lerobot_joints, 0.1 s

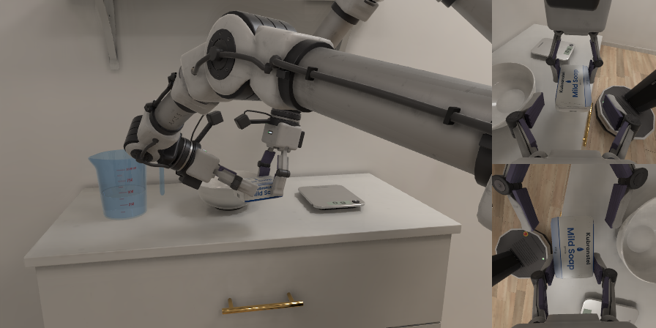R joints 142 -12 101 37 -37 -81, 583 -129 97, 12 22 -97, 87 -49 0, 59. L joints 110 -16 50 61 -89 55, 611 -78 107, -43 -75 -50, -87 49 0, 96. Torso joints 604. Camera 148 538 334, 58 -78 -23, -80 -59 -1
{"right_j1.pos": 141.7, "right_j2.pos": -11.7, "right_j3.pos": 100.7, "right_j4.pos": 36.5, "right_j5.pos": -36.7, "right_j6.pos": -81.5, "right_grip.pos": 62, "left_j1.pos": 110.0, "left_j2.pos": -15.7, "left_j3.pos": 49.5, "left_j4.pos": 61.5, "left_j5.pos": -88.7, "left_j6.pos": 55.4, "left_grip.pos": 100, "t1.pos": 603.8}

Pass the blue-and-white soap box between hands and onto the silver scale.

{"right_j1.pos": 143.6, "right_j2.pos": -5.3, "right_j3.pos": 104.9, "right_j4.pos": 31.5, "right_j5.pos": -33.8, "right_j6.pos": -81.2, "right_grip.pos": 53, "left_j1.pos": 112.5, "left_j2.pos": -13.6, "left_j3.pos": 50.0, "left_j4.pos": 60.2, "left_j5.pos": -91.2, "left_j6.pos": 56.2, "left_grip.pos": 100, "t1.pos": 604.0}
